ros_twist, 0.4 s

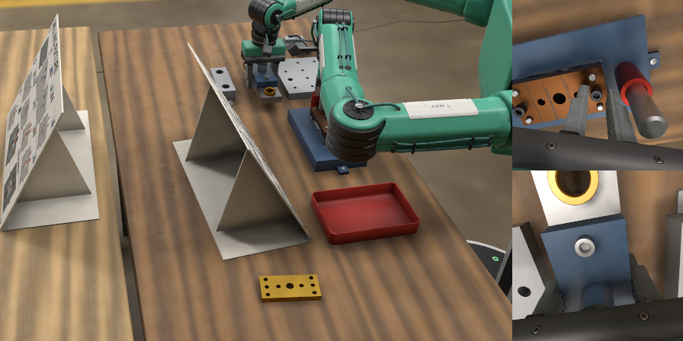R 701 -143 28, 0 0 -100, 92 39 0, 56. L 523 17 88, 1 0 -100, 1 -100 0, 20. Camera 508 1461 958, 9 -79 -61, -99 -16 5

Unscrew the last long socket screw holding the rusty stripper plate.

right_twist: {linear: {x: 0.000, y: 0.000, z: 0.000}, angular: {x: 0.00, y: 0.00, z: 0.00}}
right_gripper: {position: 0.046}
left_twist: {linear: {x: -0.001, y: 0.001, z: 0.000}, angular: {x: 0.02, y: -0.01, z: -1.48}}
left_gripper: {position: 0.000}
